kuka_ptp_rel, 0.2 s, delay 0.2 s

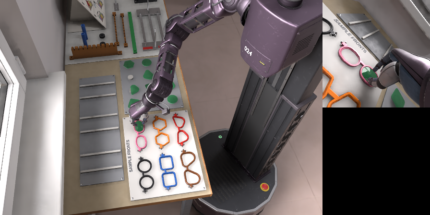R joints 17 42 -51 104 5 -68 73, 445 -195 30, 0 0 -100, 96 -29 0, 10, tips 13 23 104, 13 53 105, 5 37 62, -8 33 55, -18 33 50. Torso joints 784. Base. Camera 761 428 1119, -32 -48 -82, -83 55 1

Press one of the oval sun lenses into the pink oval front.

GRIP(0.0)
SET_thumb({thumb_x 0.1, thumb_y 2.4, thumb_z 0.0})
SET_index({index_x 0.3, index_y -3.0, index_z 0.1})
